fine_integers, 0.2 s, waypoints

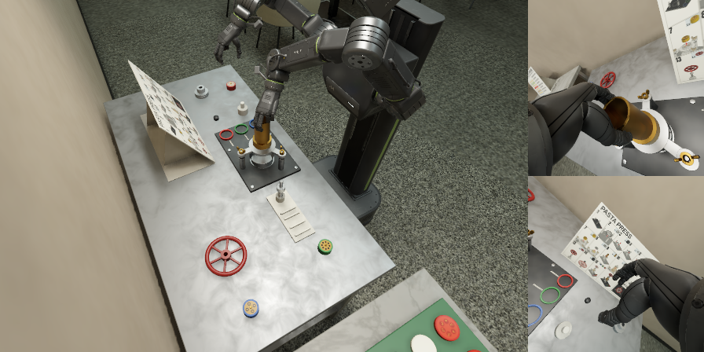R 437 -298 292, 0 1 -100, 100 -1 0, 58, tips 12 4 105, 20 75 106, 5 75 106, -8 34 55, -18 33 50. L 451 -14 209, 0 -1 -100, -81 -59 1, 48, tips 13 -10 105, 20 -71 105, 5 -69 105, -8 -35 47, -18 -35 42. Base. Camera 816 653 916, -29 -53 -80, -88 48 0
43716,-29832,29173,-22289,-22098,-65,5830,1202,386,10454,2036,7495,10563,490,7459,10553,-842,3430,5522,-1795,3261,4981,45138,-1409,20924,27871,-14196,72,4817,1324,-969,10455,1968,-7143,10546,494,-6950,10528,-820,-3533,4717,-1833,-3547,4247,0,0,0

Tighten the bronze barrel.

43718,-29875,29168,-22297,-22100,-55,5856,1206,385,10455,2025,7445,10559,487,7454,10551,-841,3429,5530,-1787,3254,4967,45195,-1363,20763,26084,-17258,26,3373,1461,-3172,10064,1878,-5795,10440,514,-5922,10335,-827,-3544,4711,-1807,-3552,4232,6,7,-2
